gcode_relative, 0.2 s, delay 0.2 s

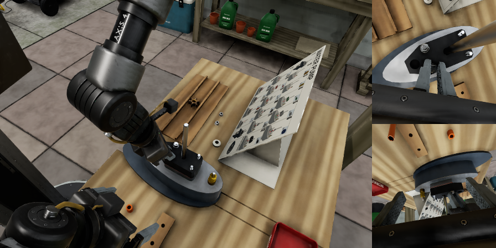R 466 -7 992, 17 56 -81, -96 29 0, 110. L 473 174 944, 31 31 -90, 72 -70 0, 13. Base. Camera 602 -128 1468, -18 61 -77, 94 34 5

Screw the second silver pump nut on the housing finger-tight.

T2 G91 G1 X-0.2 Y-0.5 Z0.0 A0.4 B0.1 C0.0 S27.8
